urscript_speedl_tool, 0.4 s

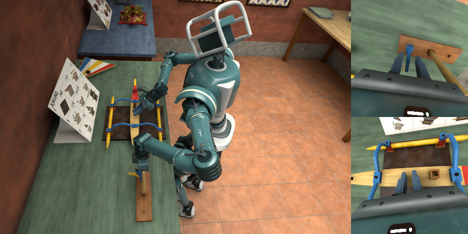R -138 968 992, -66 73 -19, -27 0 96, 15. L -60 964 615, 0 100 0, 11 0 -99, 32. Base. Camera 1062, 7 70 71, 100 -9 0

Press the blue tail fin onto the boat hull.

speedl(in_tool([0.000, 0.000, 0.000, 0.00, 0.00, 0.00]), a=5) # right
rq_move(221) # right
speedl(in_tool([-0.005, -0.002, 0.022, 0.00, 0.07, 0.00]), a=5) # left
rq_move(173) # left
set_base([0.000, 0.000, 0.000])
